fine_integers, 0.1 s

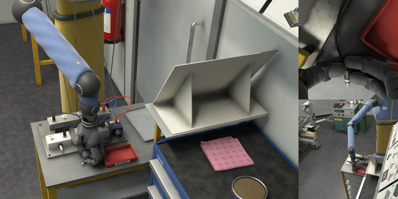R 911 -537 3, 1 -5 -100, 96 27 -1, 0, tips 0 -15 157, 15 3 158, -15 14 158. Base. Camera 1937 -1088 1116, -63 52 -57, 60 80 6
91090,-53745,313,18794,24742,-540,41,0,-1462,15656,1517,293,15776,-1517,1364,15847,0,0,0

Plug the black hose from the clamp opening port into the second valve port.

91086,-53738,320,18792,24743,-539,0,0,-762,15298,1517,-233,15549,-1517,677,15610,2,1,3
